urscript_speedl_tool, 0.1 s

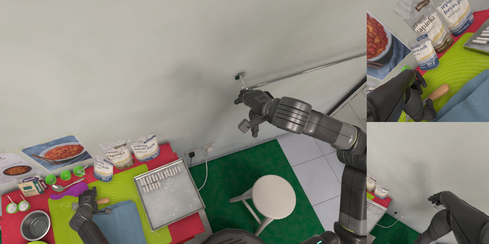R 207 753 380, 0 100 0, -33 0 94, 96, tips 15 -12 123, 21 106 124, 4 106 125, -13 107 122, -28 104 102. L -378 1371 240, 0 100 0, 17 0 -98, 18, tips 16 -23 105, 17 -70 106, 6 -44 73, -10 -40 65, -21 -39 59. Camera 1410, 2 90 43, 100 -2 0

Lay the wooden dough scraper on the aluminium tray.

speedl(in_tool([0.000, 0.000, 0.000, 0.00, 0.00, 0.00]), a=5) # right
rq_move(0) # right
set_thumb([0.000, 0.000, 0.000]) # right
set_index([0.000, 0.000, 0.000]) # right
set_middle([0.000, 0.000, 0.000]) # right
set_ring([0.000, 0.000, 0.000]) # right
set_little([0.000, 0.000, 0.000]) # right
speedl(in_tool([-0.001, -0.004, 0.051, 0.00, 0.00, 0.00]), a=5) # left
rq_move(202) # left
set_thumb([-0.011, 0.070, 0.016]) # left
set_index([-0.016, -0.077, 0.016]) # left
set_middle([0.000, 0.000, 0.022]) # left
set_ring([0.000, -0.004, 0.024]) # left
set_little([0.002, 0.000, 0.015]) # left
